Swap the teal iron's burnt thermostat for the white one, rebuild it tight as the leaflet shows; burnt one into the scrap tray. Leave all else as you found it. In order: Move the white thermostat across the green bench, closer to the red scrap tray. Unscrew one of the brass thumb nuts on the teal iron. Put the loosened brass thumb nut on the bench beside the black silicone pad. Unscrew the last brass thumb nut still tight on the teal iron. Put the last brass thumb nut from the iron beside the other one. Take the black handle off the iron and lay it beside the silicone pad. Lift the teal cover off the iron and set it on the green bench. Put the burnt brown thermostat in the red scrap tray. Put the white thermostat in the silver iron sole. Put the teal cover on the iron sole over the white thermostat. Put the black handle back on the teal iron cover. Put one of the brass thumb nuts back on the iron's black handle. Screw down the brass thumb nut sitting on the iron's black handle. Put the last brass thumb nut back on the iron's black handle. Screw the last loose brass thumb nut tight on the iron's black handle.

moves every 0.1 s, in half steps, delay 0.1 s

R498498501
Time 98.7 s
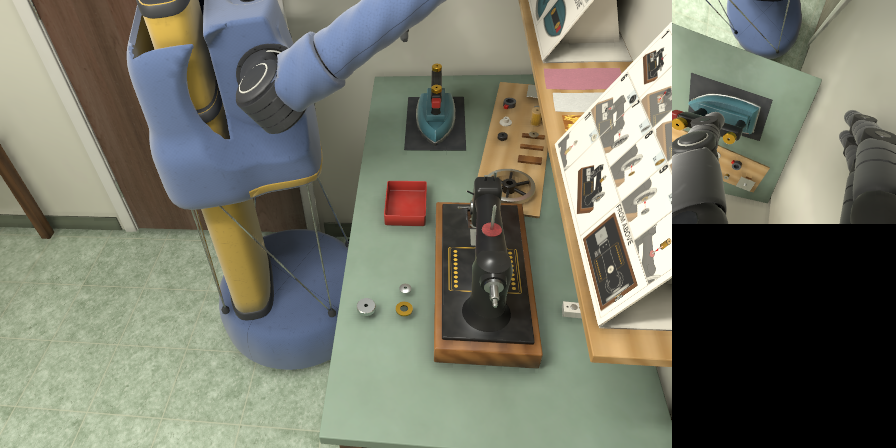C544 R530695650500600500486500599152t500408677i515590678m485590678e568605549

B497500496
B490500484
B481501469
B472501455
B464501444
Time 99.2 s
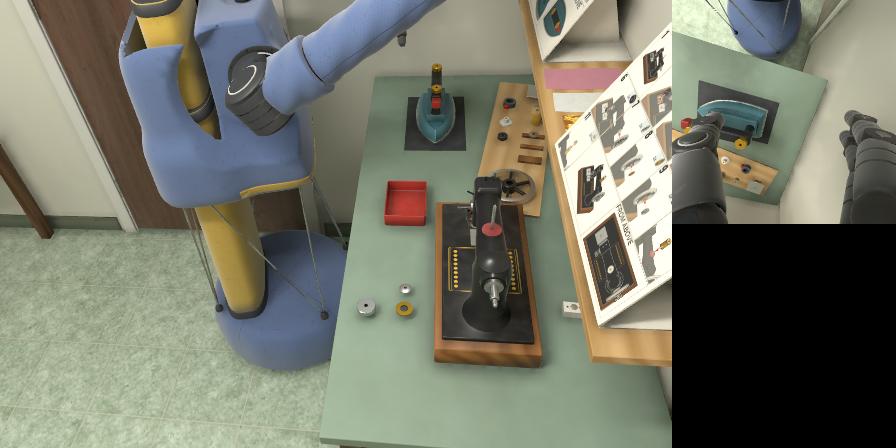C544 R527695640500600500494500600152t500408677i515590678m485590678e556604536

B458502435
B455503429
B455503428
B456503431
B460502437
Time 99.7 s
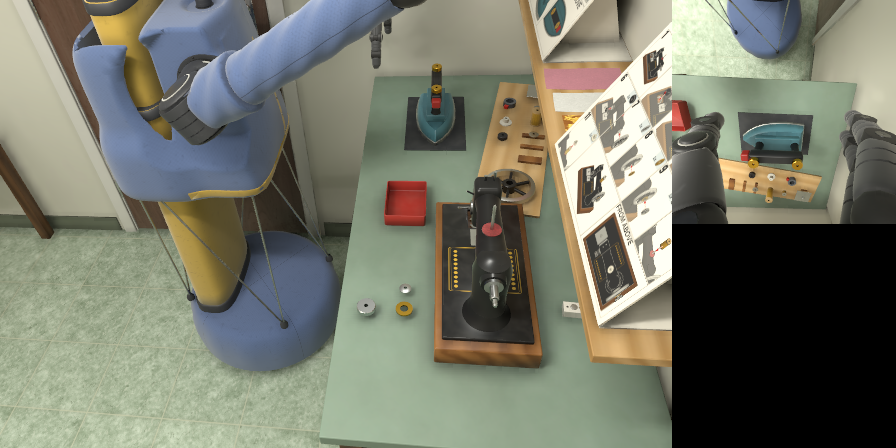C544 R512695613500600500520500598152t500408677i515590678m485590678e515605505

B466501447
B475501460
B485501476
hold
hold
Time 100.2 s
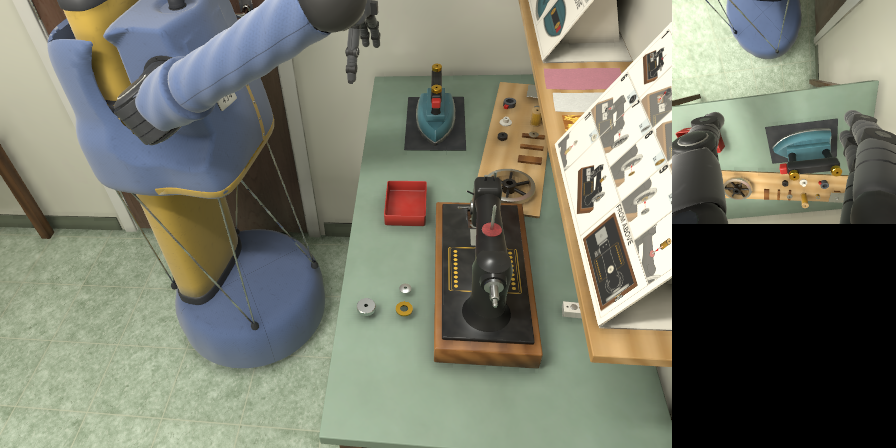C544 R503695601500600501532500595152t500408677i515590678m485590678e492605493

hold
hold
R493496504
hold
hold
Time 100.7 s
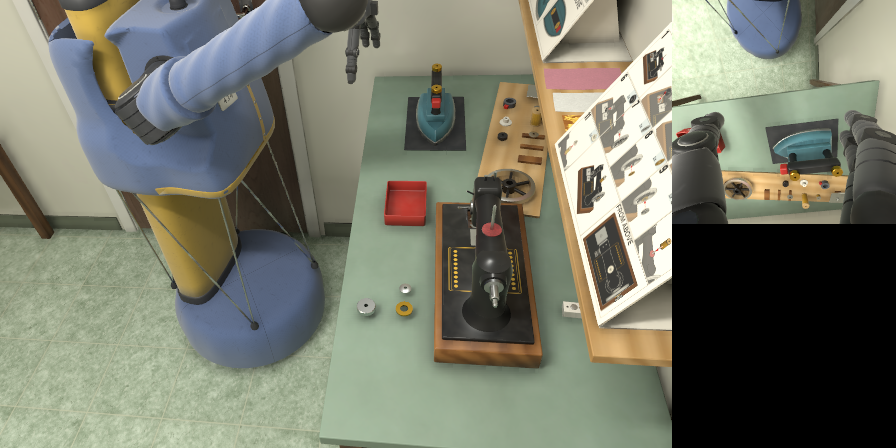C544 R503695601500600500532500595152t500408677i515590678m485590678e492605493

hold
hold
hold
B501499499
B504494496
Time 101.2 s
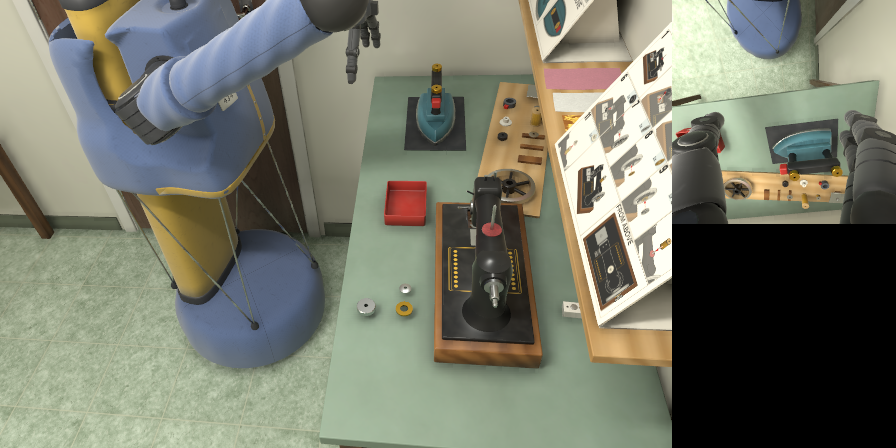C544 R503695601500600500532500595152t500408677i515590678m485590678e492605493

B508485490
B513476484
B519467478
B524459472
B527452468
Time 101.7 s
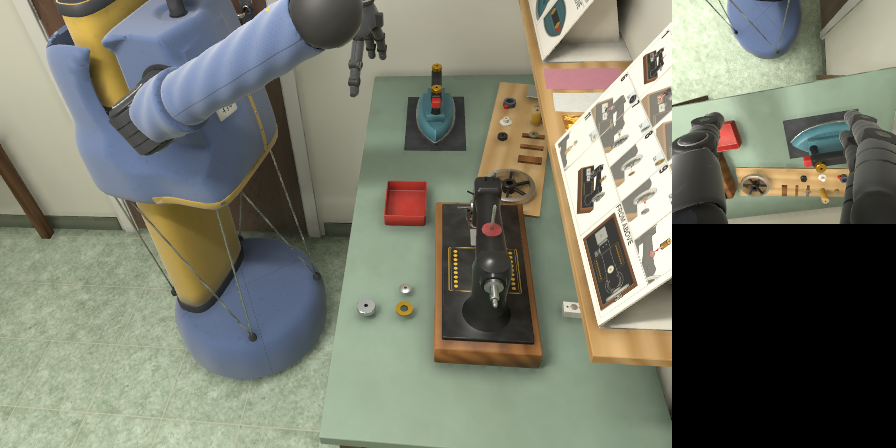C544 R506696577500600500538500592152t500408677i515590678m485590678e488605470

B529448465
B531444462
B532441460
B533440459
B533441460
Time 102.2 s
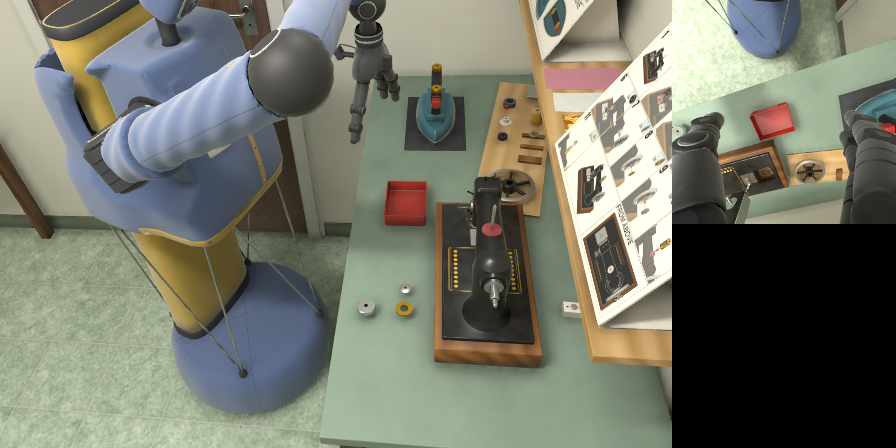C544 R507695525500600500551500586152t500408677i515590678m485590678e474605422

B531444462
B529448465
B526454469
B523461474
B518469479
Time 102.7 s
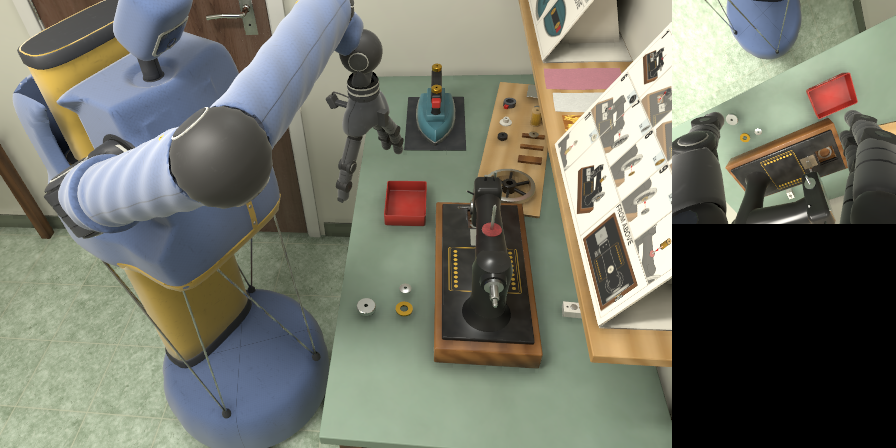C544 R502695481500600501561499579152t500408677i515590678m485590678e457605383

B512478485
B507487492
hold
hold
hold
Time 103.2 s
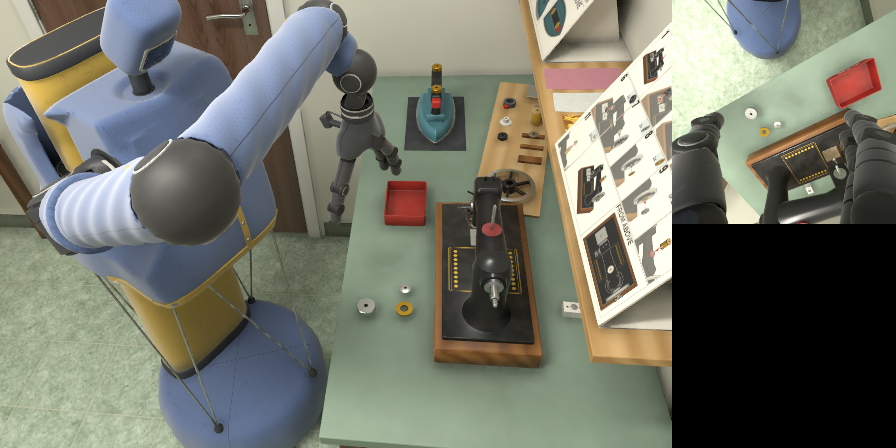C544 R500695471500600500563500577152t500408677i515590678m485590678e452605374

hold
hold
hold
hold
R501500490508500509500t500503500i500497500m500497500e481502477
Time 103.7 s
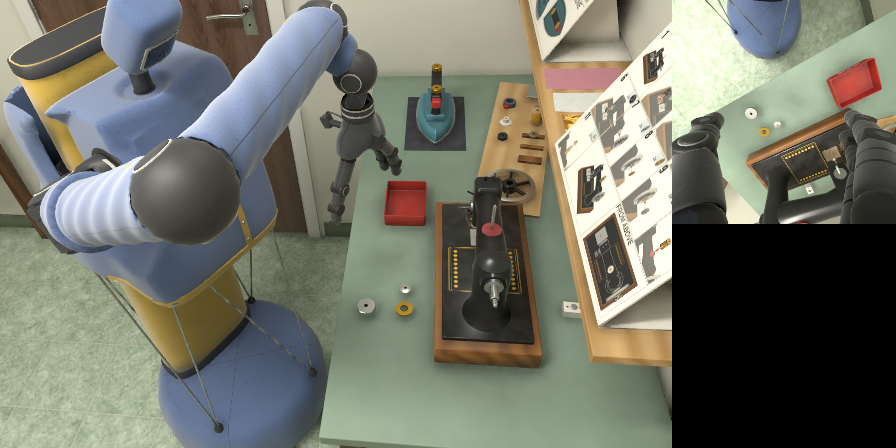C544 R500695471500600500563500577152t500408677i515590678m485590678e452605374

R500502474521498518500t500512500i500489500m500489500e457502454
R498502452537492524500i500488500m500488500e431514421
R498504437552486526500t500510499i500490499m500490499e425546396
R503510430563478521500t500507499i500490499m500490499e429594377
R508518431569474511500t500507500i500489500m500489500e439628378
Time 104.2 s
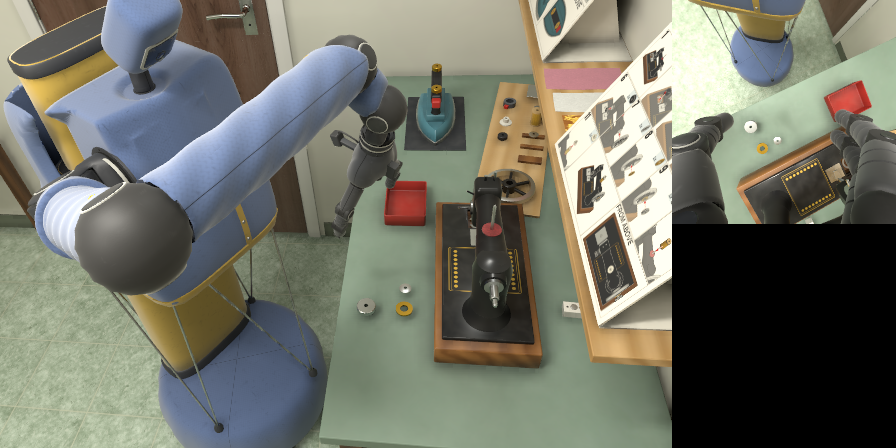C544 R499697458479592534556483581129t500423677i515574678m485574678e436614353

R510522434569472497500t500506500i500488500m500488500e434636385
R511524436567472486500t500507500i500488500m500488500
R511524439562474475500t500507500i500488500m500488500
R513526442561476466500t500508500i500488500m500488500
R511526443557480459500t500508500i500488500m500488500
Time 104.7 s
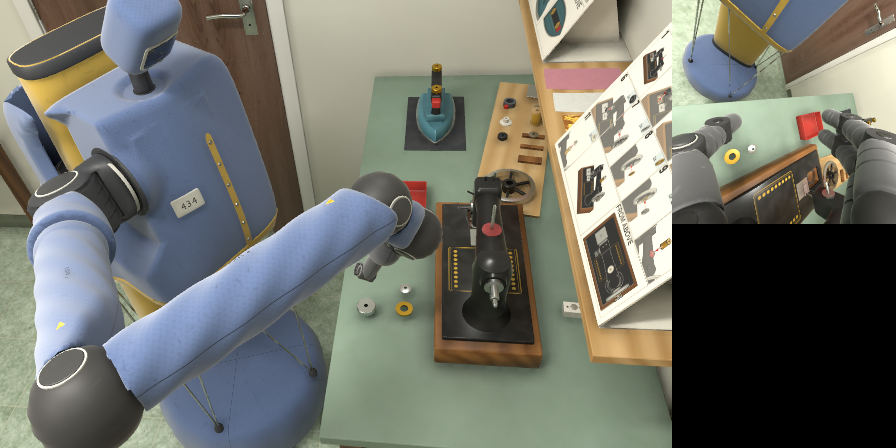C544 R503703442476562575527430567099t500434677i515556678m485556678e418647328

R512526445552484455500t500509500i500488500m500488500
R514522444548488448500t500509500i500488500m500488500e425590460
R515520441543490444500t500510500i500488500m500488500
R515518441539492442500t500509500i500495500m500495500
R515518445535496440500t500511500i500495500m500495500
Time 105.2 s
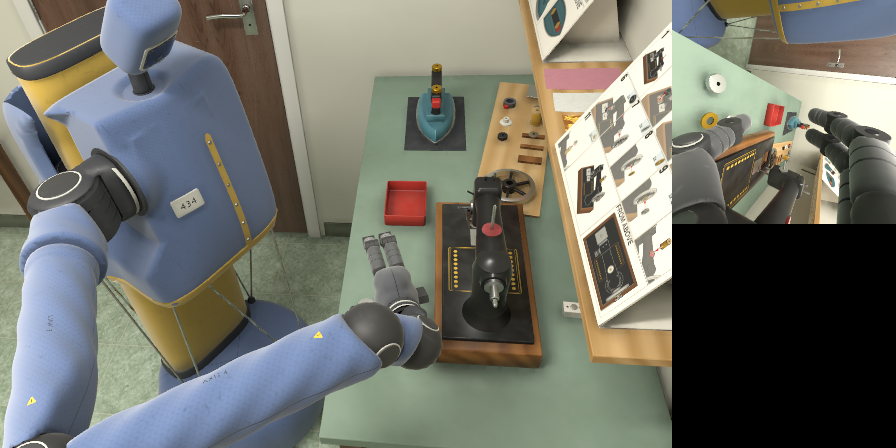C544 R507708426488534593479407531068t500448677i515539678m485539678e400670318

R517514449531498437500t500512500
R520510449528500435500t500507500i500499500m500499500
R524508452525504435500t500508499i500491499m500491499
R526506451523506431500t500502500i500499500m500499500
R526504448519506429500t500508499i500495499m500495499e468546499
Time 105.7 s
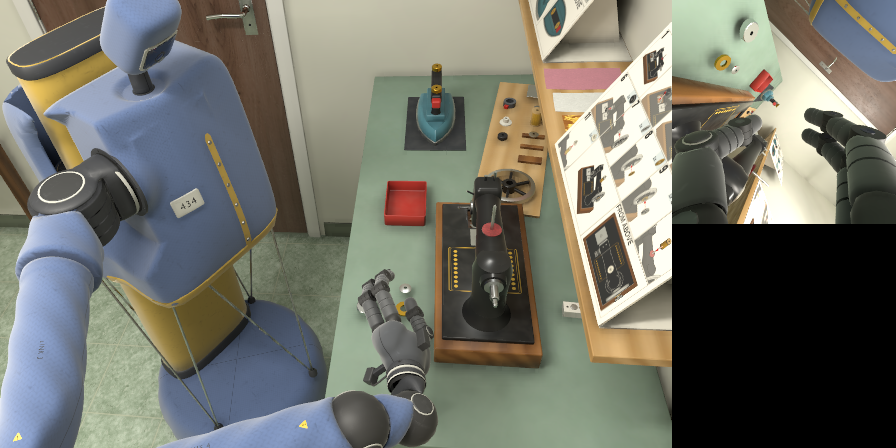C544 R513711411502513599427432510050t500461676i515533678m485533678e389685315

R529502448514508429500t500502500i500503500m500503500e477538498
R533500451513510430500e484540501
R537500453510512430500e492546503
R539498454507512429500e505540504
R540496458505512433500
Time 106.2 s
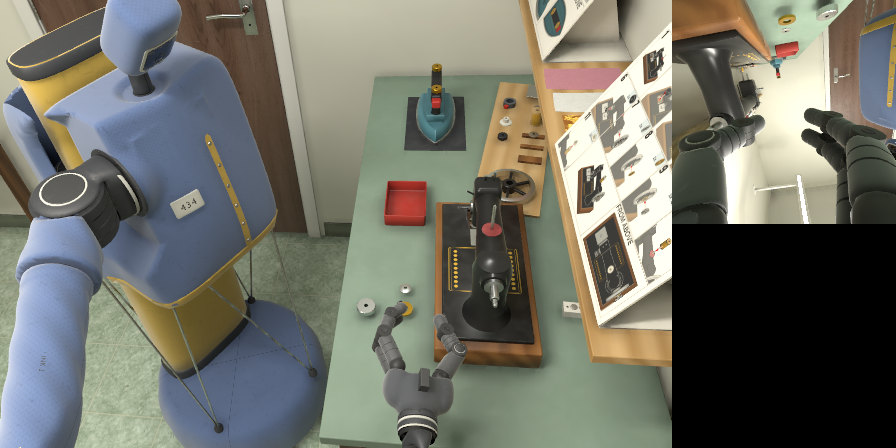C544 R522711397513497599401491513050t500463676i515536678m485536678e386693315

R542496462502512432500
R547496463500512429500
R554496466497512428500
R558498472497514428500
R560498479494514428500
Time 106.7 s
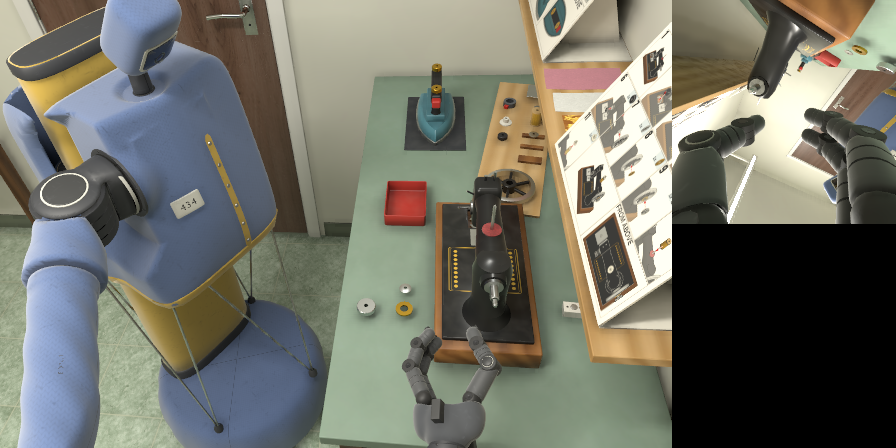C544 R536711386518488598418554522050t500463676i515536678m485536678e395699317

R559498484491512430500
R554496492491510437500
R548498498493508448500
R536500501494506464500
R524500504496504479500
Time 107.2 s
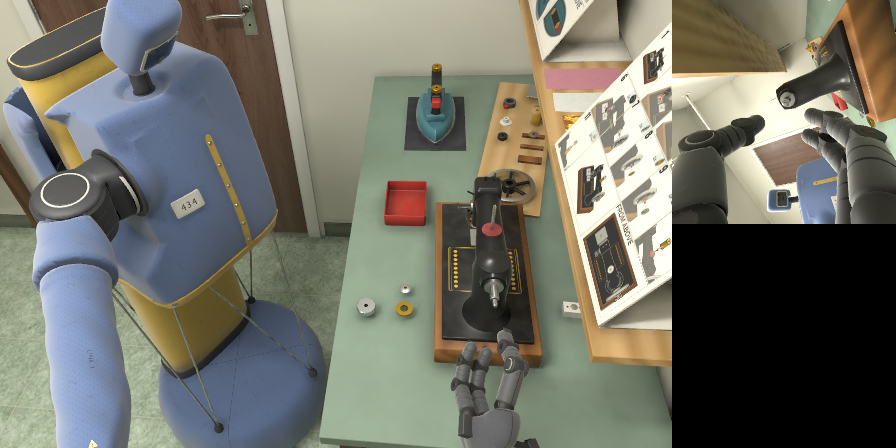C544 R550711383519486597459589521050t500463676i515536678m485536678e410701322

R511498502498504489500
R504496502500502496500
R499496503
hold
hold
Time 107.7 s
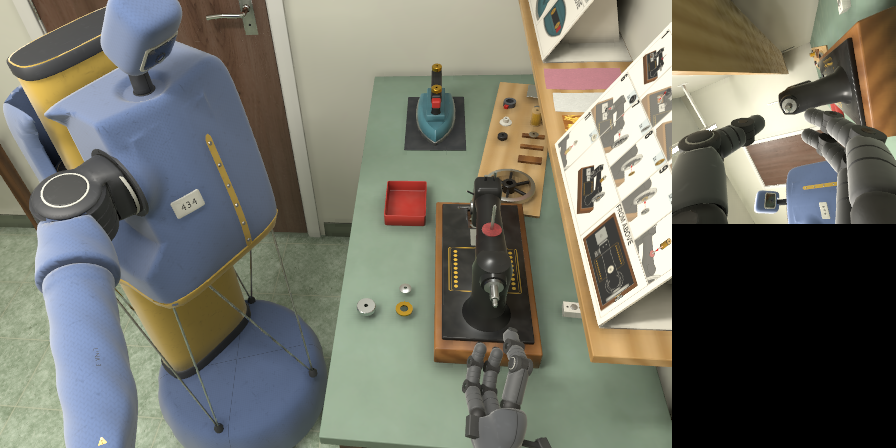C544 R551711383519485597464591521050t500463676i515536678m485536678e411702322

hold
R499496503
R499494506
hold
R499496503
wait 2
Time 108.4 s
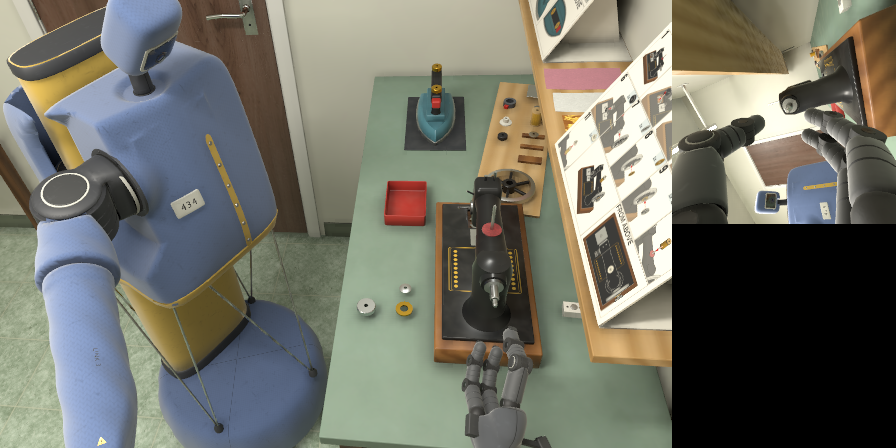C544 R551711383519485597464591521050t500463676i515536678m485536678e411701322

R512502504496502490500
R525506506493504478500
R545510512489504460500
R561514518484504444500
R570518529481504436500
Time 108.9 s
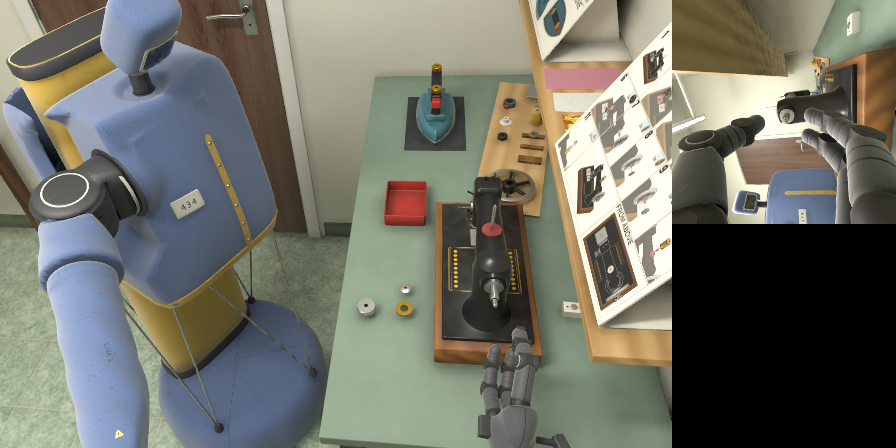C544 R560713385518488598491599514050t500463676i515536678m485536678e422701327

R570522536477504434500
R572526542474502433500
R573526548473498434500
R569532553472496437500
R564534556470494438500
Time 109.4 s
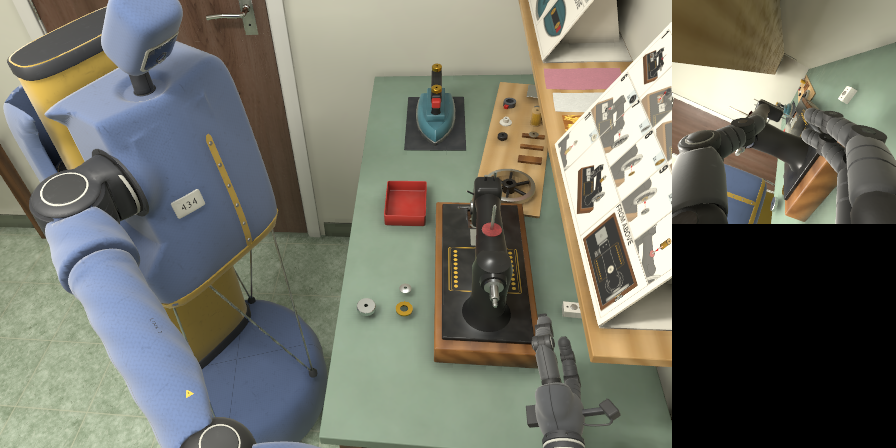C544 R579722396514501599550586493050t500463676i515536678m485536678e448698342

R556534559470490441500
R550532561468488442500
R547534563468484442500
R544532562466482443500
R541536564465478444500
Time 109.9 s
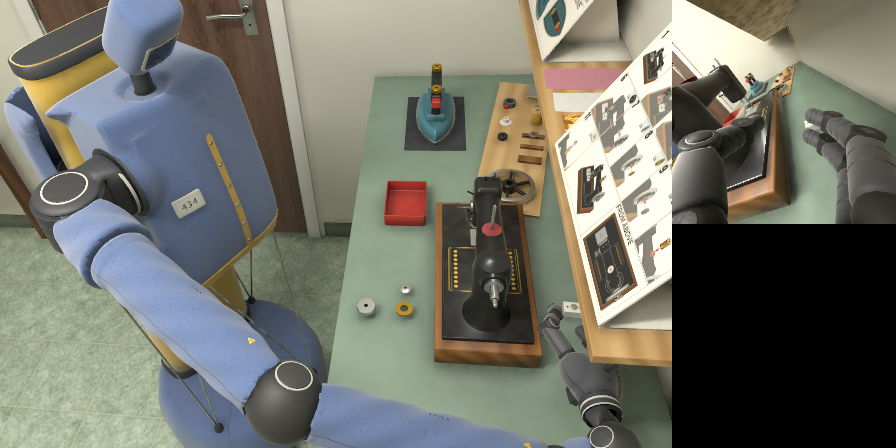C544 R593732411507523597589543483050t500463676i515536678m485536678e470695363

R535532558465476444500
R531530556466472446500
R529526553464470447500
R523522544469472458500
R516514533475478468500
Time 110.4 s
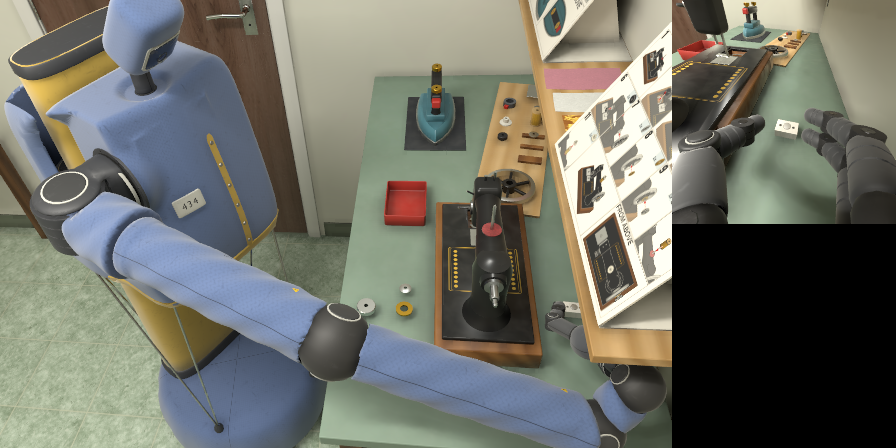C544 R602741424502549587600493502050t500463676i515536678m485536678e486696387

R508508523483482477500
R504504517488488484500
R501500509493494493500
R499498506
hold
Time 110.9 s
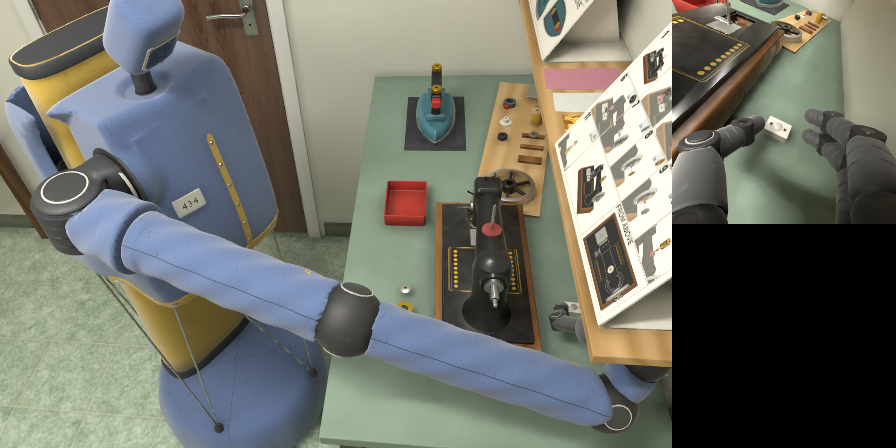C544 R603743427500557582597481513050t500463676i515536678m485536678e489696393

hold
hold
hold
R495498503
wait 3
R492498510
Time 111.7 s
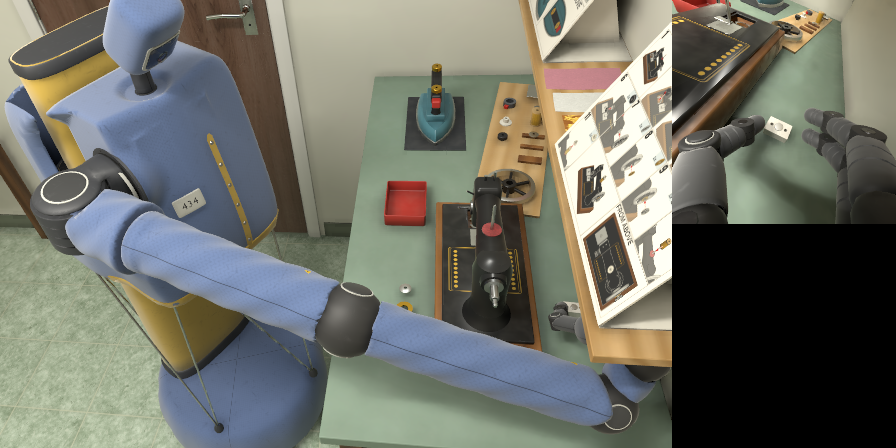C544 R603743427500557582597481513050t500463676i515536678m485536678e489696393

R489502516
R490506518
R491512515
R492514510e498512501
R493516507e497512499
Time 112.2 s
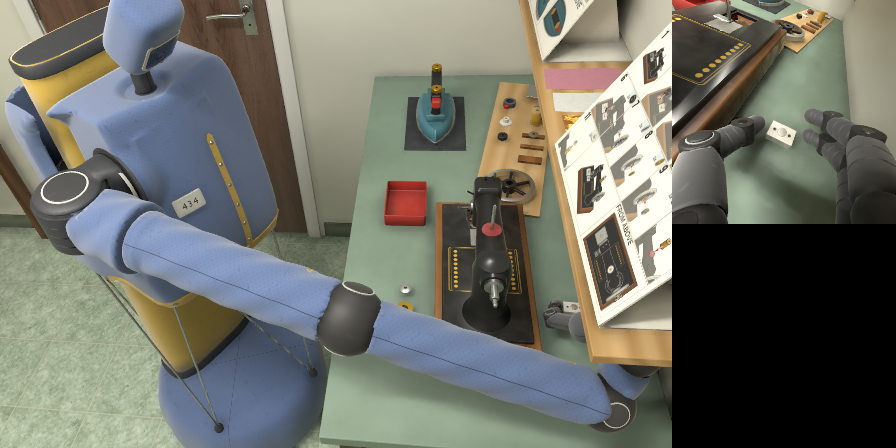C544 R601746430500557582597481513050t500463676i515536678m485536678e490697395

R496516505
R497516502
R497512502
R495508503
hold
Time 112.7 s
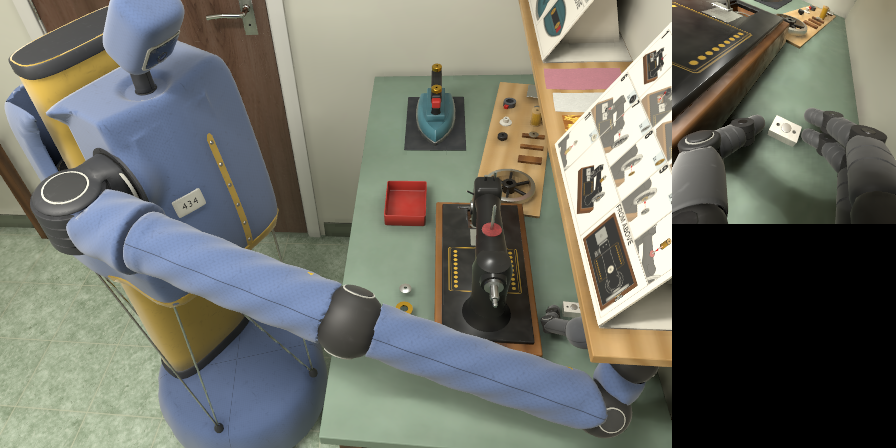C544 R601750431500557582597481513050t500463676i515536678m485536678e490700395

R498500504
R499502503t500499501
Rt500499501
hold
Rt500498500
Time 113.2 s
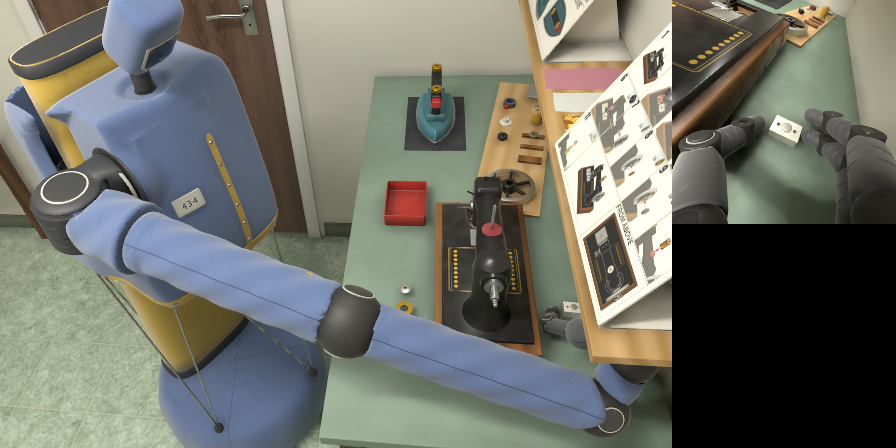C544 R601750431499557582597482513050t500464677i515536678m485536678e490700395

Rt500504500i500497500m500497500
Rt500512500i500489500m500489500
hold
R498500504t500503499i500498500m500498500
Rt500514494i500490497m500487496
Rt500529486i500479492m500475491
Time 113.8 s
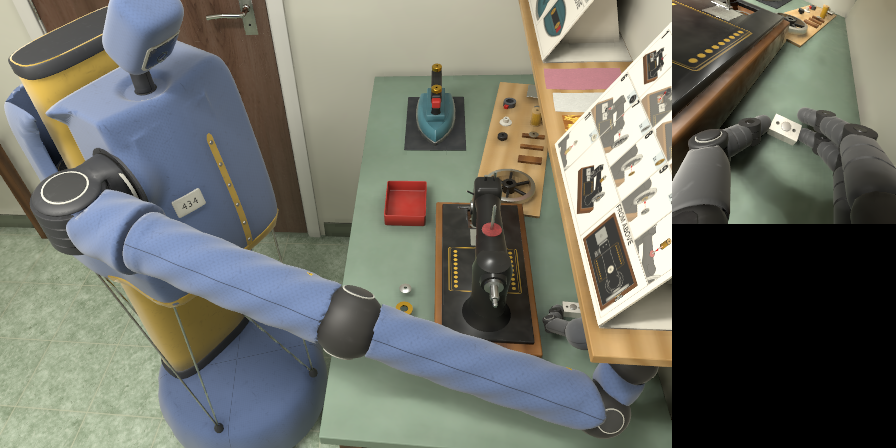C544 R601750430500557582597481513035t500471676i515527678m485530678e490700395

Rt500538481i500472488m500467487
Rt500533483i500480491m500465486
R498496504t500528487i500490497m500458484
R498488504t500519493i500501503m500463488
R498478504t500514496i500507505m500467490
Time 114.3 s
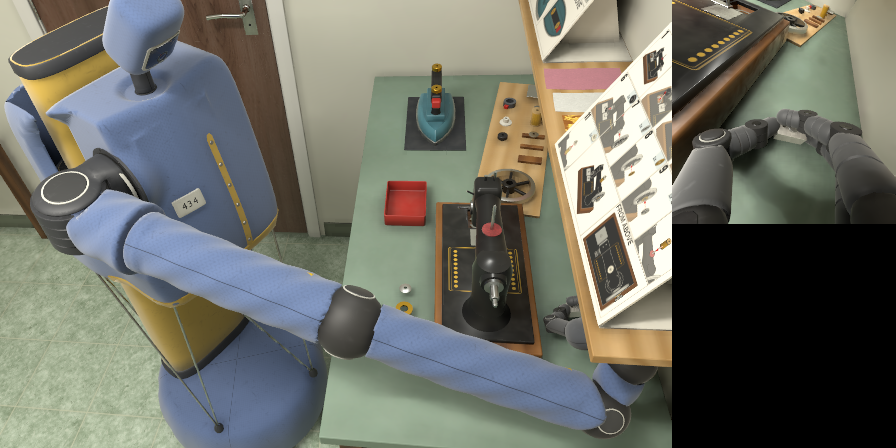C544 R601750431500557582597481513012t500483672i515499667m485536679e490700395

R498472504t500509498i500510505m500471492
R498472501t500505499i500512505m500476494
R502476499t500501500i500512504m500481495
R504480495t500499500i500511504m500485496
R506486491m500484496
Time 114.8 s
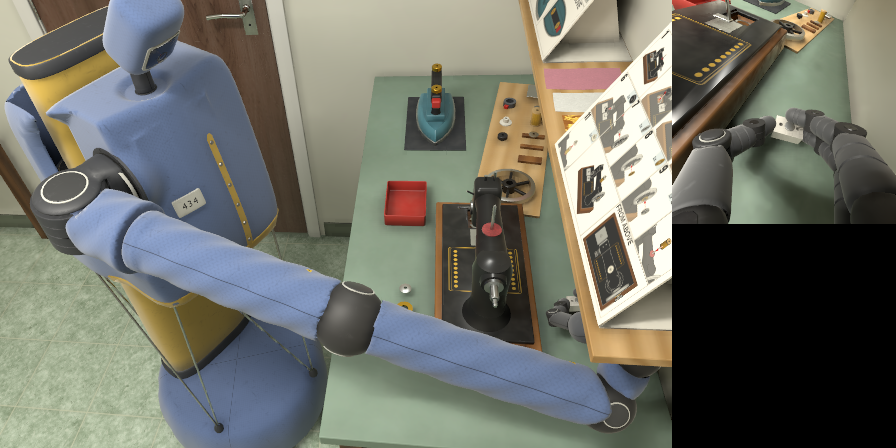C544 R602744430500557582597481513025t500476676i515515675m485531679e490696394

R508490490t500504498m500487496
R504492495t500508498i500500499m500487497
Rt500511497i500499499m500488496
Rt500512497i500498499m500487496
Rm500486496
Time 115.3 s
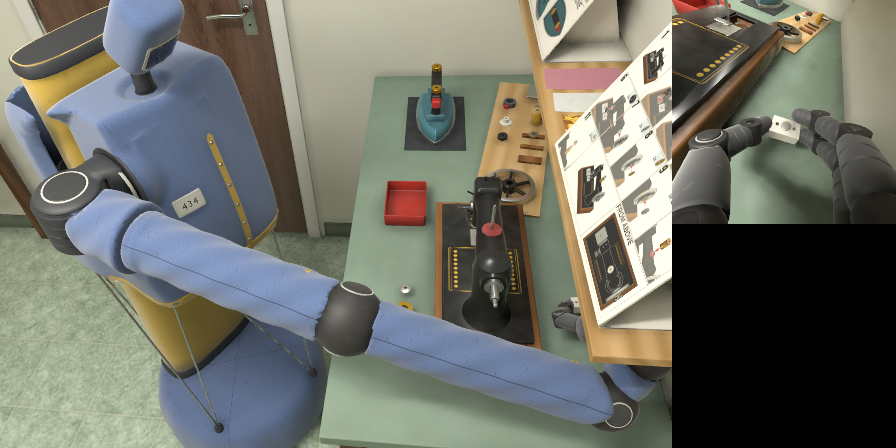C544 R604742428500557582597481513028t500474676i515519676m485529678e489695393

R496498500i500498500m500485496
R492498479503506505500t500510497
R486496452508514512500
R478492424515524519500t500508498i500501500m500485496
R470488408518530524500m500486496e453502418
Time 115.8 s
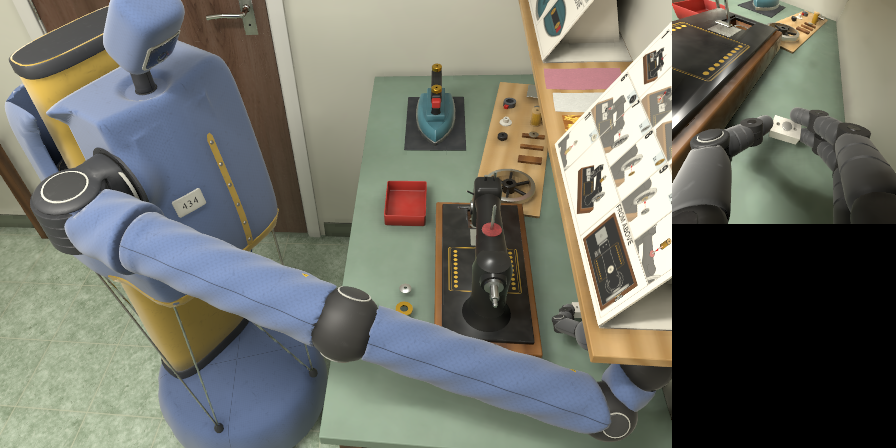C544 R602742421502554584599487506026t500474676i515517676m485530678e485696385

R467486407519530526500m500485496
R465484411519528526500t500511497i500499500m500484496
R459482410522530531500t500509497i500499500m500485496
R454476406525532536500t500507498i500501501m500487497
R449472412529532538500m500486496
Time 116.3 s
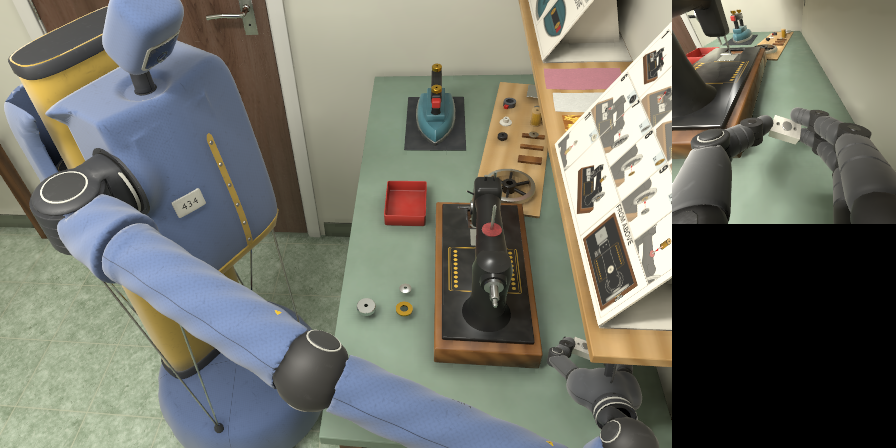C544 R593738395514540591596515478027t500474677i515517676m485530679e470693362

R446470423532530539500t500509497i500501500m500485496
R440462432535530544500t500510497i500498499m500484495
R433456439538528549500t500511496i500497499m500483495
R428452453542526551500t500513496i500497499m500482495
R427452471543520553500t500514495i500496499m500480494
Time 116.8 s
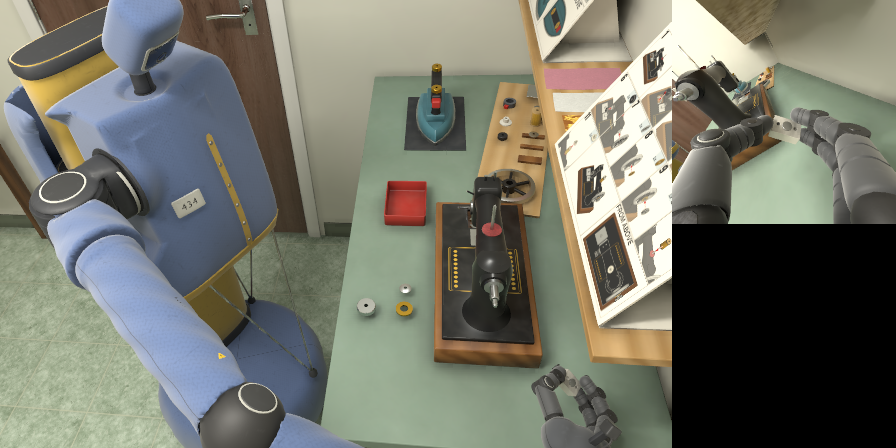C544 R578729374528519594571561466026t500475676i515516676m485530679e445685339

R427452489544516555500
R427456504544510558500t500512496i500499500m500481494
R425458519545506559500i500501500m500483495
R423462532546502561500t500511496
R422468542544498562500t500510497i500502500m500484495
